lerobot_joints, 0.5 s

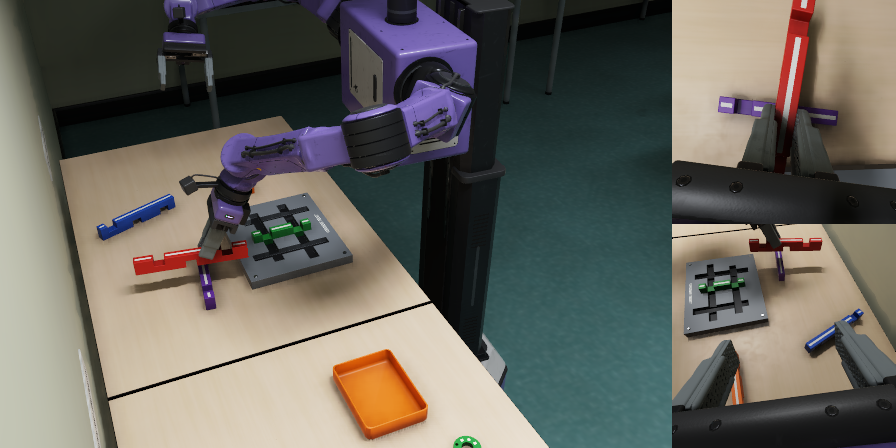R joints 129 83 53 110 123 72 -99, 474 -247 260, 15 80 -58, 98 -6 17, 94. L joints 113 47 52 118 48 63 58, 523 168 92, 46 -4 -89, -10 -100 0, 19. Torso joints 677. Base. Camera 633 1354 936, -25 -79 -57, -95 32 -3
{"right_j1.pos": 129.5, "right_j2.pos": 82.7, "right_j3.pos": 52.8, "right_j4.pos": 109.8, "right_j5.pos": 123.0, "right_j6.pos": 72.4, "right_j7.pos": -98.9, "right_grip.pos": 100, "left_j1.pos": 112.8, "left_j2.pos": 46.5, "left_j3.pos": 51.9, "left_j4.pos": 118.3, "left_j5.pos": 48.0, "left_j6.pos": 63.0, "left_j7.pos": 58.2, "left_grip.pos": 20, "t1.pos": 677.3, "forward.pos": 0.0, "left.pos": 0.0, "turn_left.pos": 0.0}

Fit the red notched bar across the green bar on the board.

{"right_j1.pos": 129.5, "right_j2.pos": 82.8, "right_j3.pos": 52.8, "right_j4.pos": 109.8, "right_j5.pos": 123.0, "right_j6.pos": 72.4, "right_j7.pos": -98.9, "right_grip.pos": 100, "left_j1.pos": 111.8, "left_j2.pos": 35.2, "left_j3.pos": 55.3, "left_j4.pos": 123.0, "left_j5.pos": 41.5, "left_j6.pos": 83.9, "left_j7.pos": 88.5, "left_grip.pos": 0, "t1.pos": 677.4, "forward.pos": 0.0, "left.pos": 0.0, "turn_left.pos": 0.0}
